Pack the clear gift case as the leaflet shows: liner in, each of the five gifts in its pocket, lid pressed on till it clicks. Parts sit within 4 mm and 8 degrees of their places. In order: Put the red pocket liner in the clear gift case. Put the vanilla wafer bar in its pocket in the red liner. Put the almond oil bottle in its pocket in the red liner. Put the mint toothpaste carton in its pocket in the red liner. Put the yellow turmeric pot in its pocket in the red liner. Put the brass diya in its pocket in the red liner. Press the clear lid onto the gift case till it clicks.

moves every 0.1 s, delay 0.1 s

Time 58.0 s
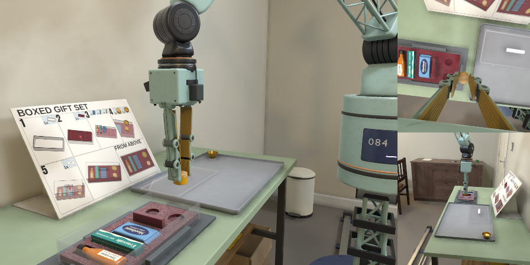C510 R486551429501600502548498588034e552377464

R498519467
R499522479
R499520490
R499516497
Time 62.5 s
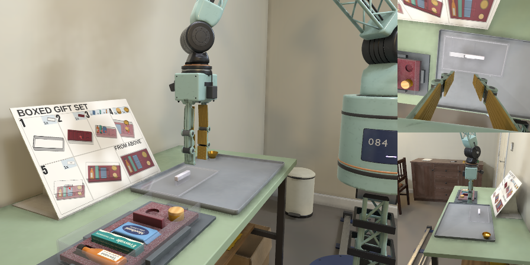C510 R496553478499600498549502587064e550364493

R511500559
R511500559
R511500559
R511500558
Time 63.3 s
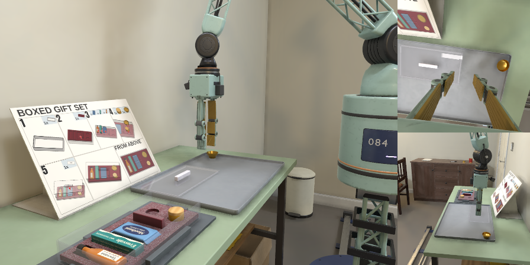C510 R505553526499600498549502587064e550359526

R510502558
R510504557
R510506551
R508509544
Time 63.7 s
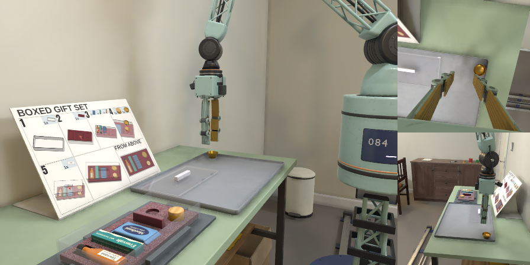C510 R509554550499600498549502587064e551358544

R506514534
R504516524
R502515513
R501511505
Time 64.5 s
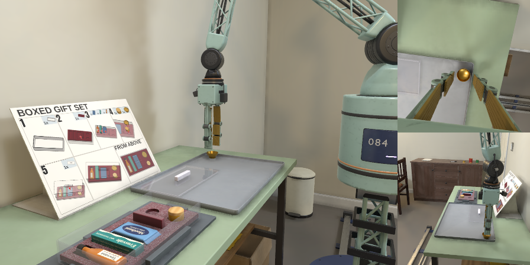C510 R512561563500600500549500587064e547365556

R500505500500499500500
R500509500
R499513500
R499512500
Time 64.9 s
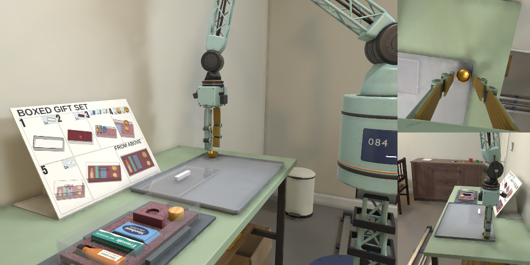C510 R512564563500600500548500588064e546366556

R500511500
R500509500
R500506500
R500504500
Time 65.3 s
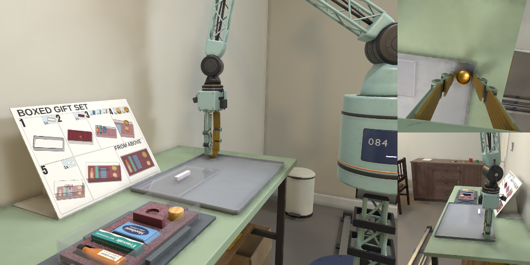C510 R512568563500600500548500588064e543370557

hold
hold
R500500500500499500472
hold
R500500500500500500500
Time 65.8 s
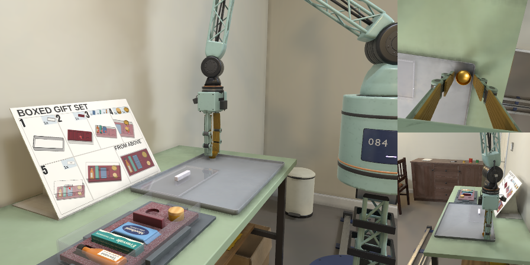C510 R512569563500600500548500588064e543371557

hold
hold
hold
hold
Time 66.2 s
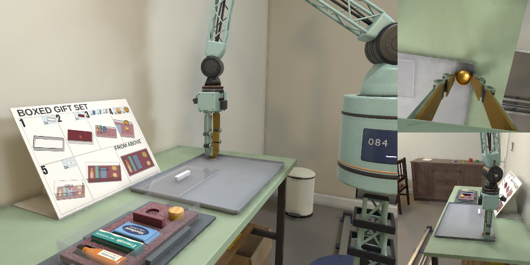C510 R512569563500600500548500588050e543371557

hold
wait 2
R500493500
R500484499
R499472495
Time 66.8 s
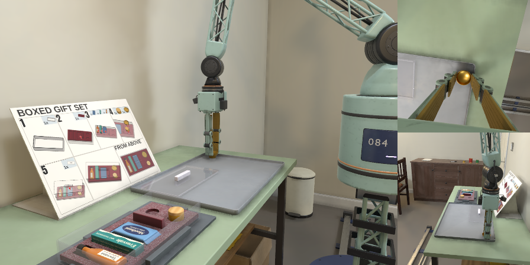C510 R512568563500600500548500588047e543370557

R496465489
R492466473
R487473458
R484484448
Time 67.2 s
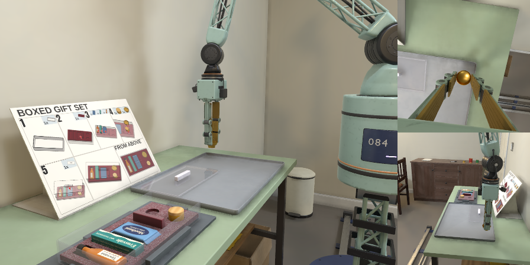C510 R510555558499600500548501588047e550360551

R483492445
R483496444
R483499443
R483500443
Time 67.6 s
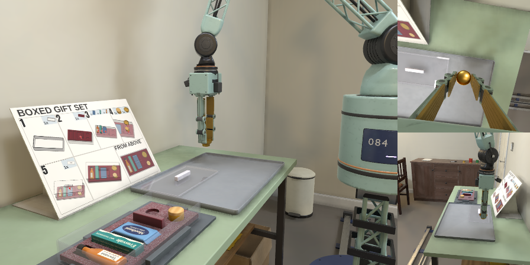C510 R504550536500600502548498588047e551358533

R482501443
R483500443
R483501443
R483501443
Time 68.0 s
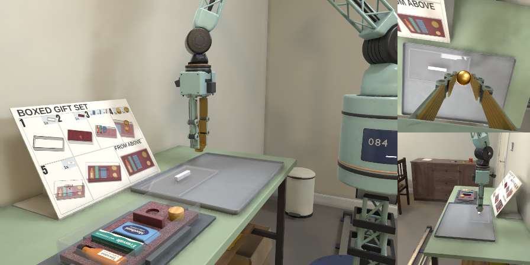C510 R497550513501600502548498588047e549360517

R483501443
R483500443
R483501443499500500500
R482501443
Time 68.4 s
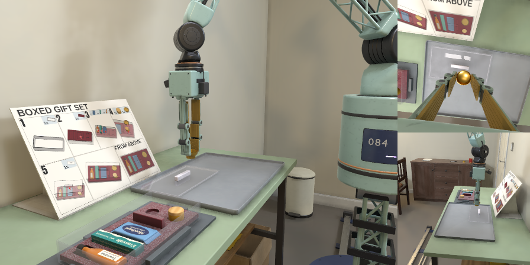C510 R490550489501600502548498588047e548364501

R482501443
R483500444499500500500
R483501444500500500500
R483501443
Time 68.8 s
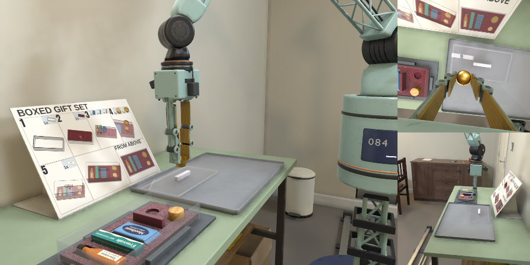C510 R483550466502600503548497588047e547370487

R483501443500500500500
R483501444
R483502445500499501500
R485507449
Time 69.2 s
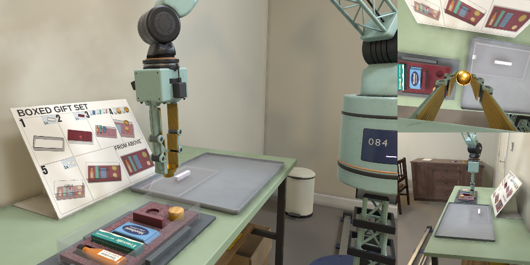C510 R476550442504600505548494588047e546380472

R487511455499500501500
R490519467
R493522478
R496521490
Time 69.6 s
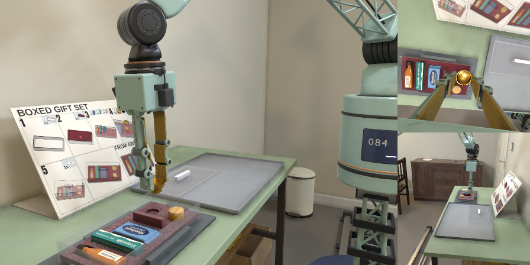C510 R471554423504600507548492588047e544391460

R498516497
R499510500
R500506501
R500503501
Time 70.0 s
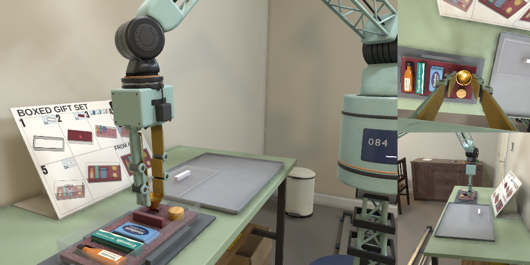C510 R470561421503600505548494588047e543396459

R500502500
hold
R500502500
hold
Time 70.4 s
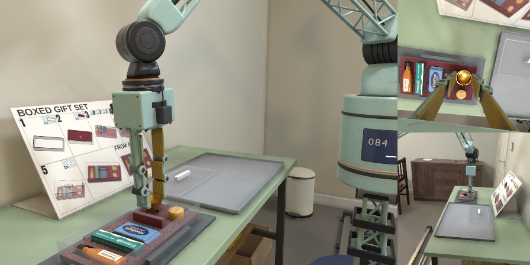C510 R470562421503600505548494588047e542397458

hold
hold
R500502500
R500504501
R500506501500501500500
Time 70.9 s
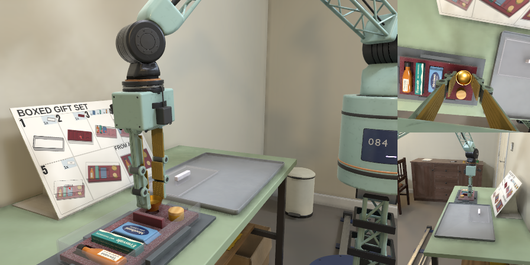C510 R470563421503600505548494588047e542397458

R500506500
R500505500
R500504500
hold
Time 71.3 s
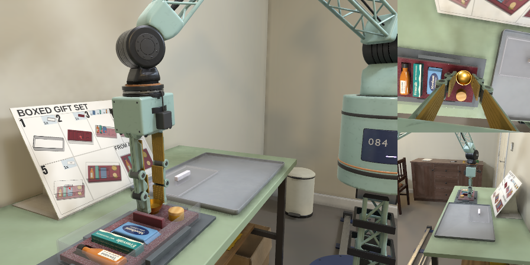C510 R470565421503600505548494587047e541399458

hold
hold
R500500500500500500515
R500500500500500500505
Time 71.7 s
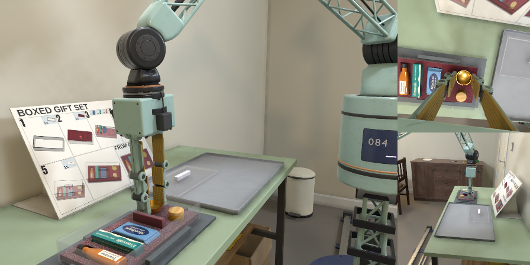C510 R470566421503600505548494587047e541399458

hold
hold
hold
hold
hold
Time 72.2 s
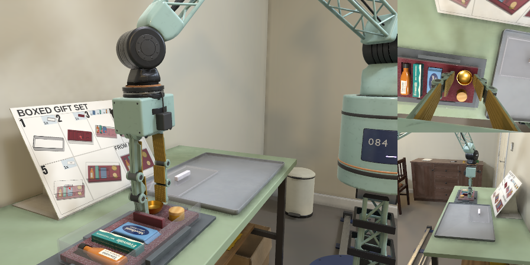C510 R470566421503600505548495587062e541399458

hold
hold
hold
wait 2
R499493499
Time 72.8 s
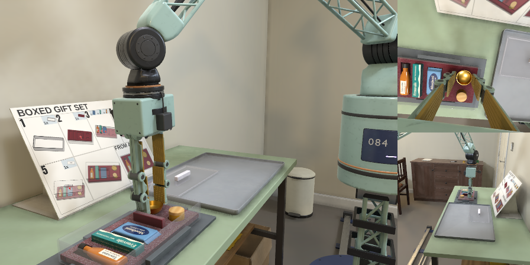C510 R470566421503600505548494587053e541399458

R500485500500499500500
R501475506500493500500
R503473516500486500473
R506477532500478500500
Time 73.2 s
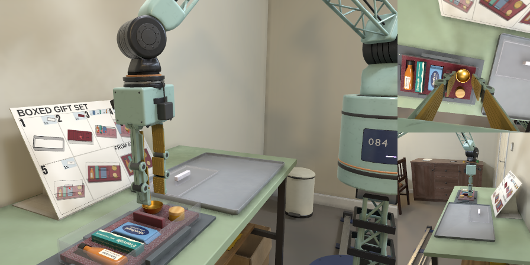C510 R470559422502600505542495590053e543395459

R509484546499472500500
R511492553499468500500
R512495555499467499500
R512498554499467499500
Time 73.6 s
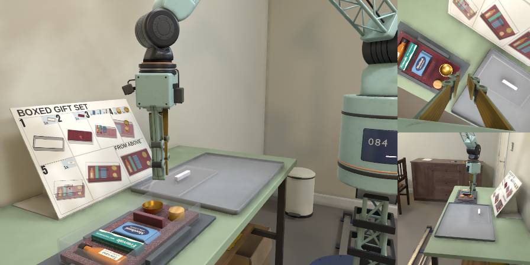C510 R474553441499600503502497600026e546382470

R511500556499468498500
R512500555499468498500
R512501553500469498500
R512502552501469499500
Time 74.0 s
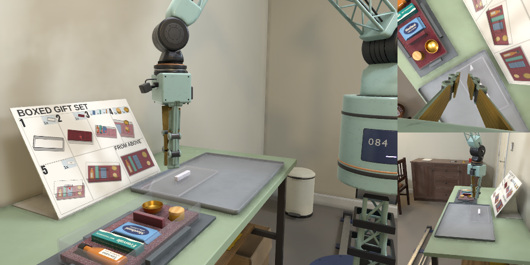C510 R479553464499600500456500590026e545374485

R511505551501469499500
R510510546501472499500
R508513539501475499500
R506516528502480499500
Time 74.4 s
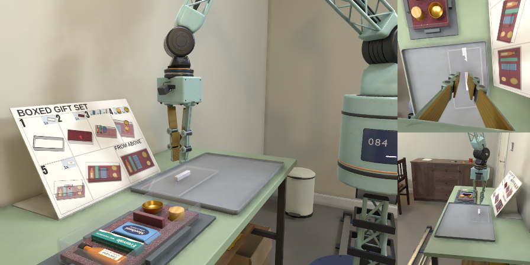C510 R483556484499600499423500564026e544370498

R505518518502485499500
R502517509502492500500
R500512503501497500500
R500506500
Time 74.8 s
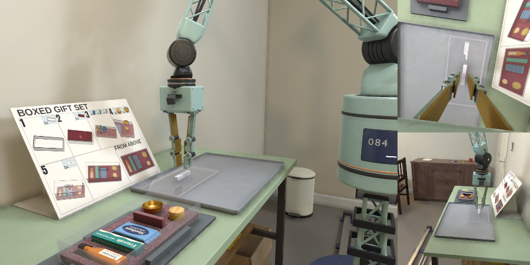C510 R484562491500600499413500549026e540374503

R500502500
hold
hold
R500505500
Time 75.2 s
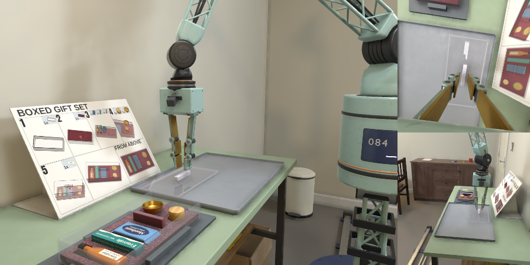C510 R484563491500600500413500548026e539375503

R500510500
R500513500
R499513500
R499511500
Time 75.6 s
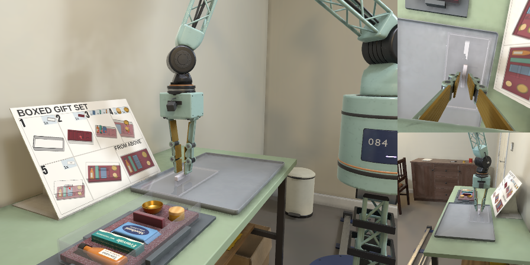C510 R484567491500600500413500549026e538378502

R499509500
R500506500
R501503500
R501502500
